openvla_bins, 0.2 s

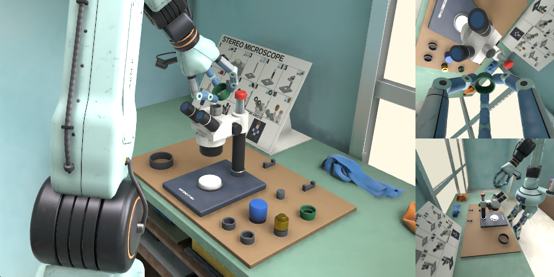R 28 -111 1106, 46 59 66, 58 -76 28, 31, tips 0 -24 145, 20 12 145, -21 12 145. Base. Camera 701, 1 -90 -44

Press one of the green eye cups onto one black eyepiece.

92 126 130 136 130 113 30 128 128 128 128 127 128 128 129 128 128 128 128
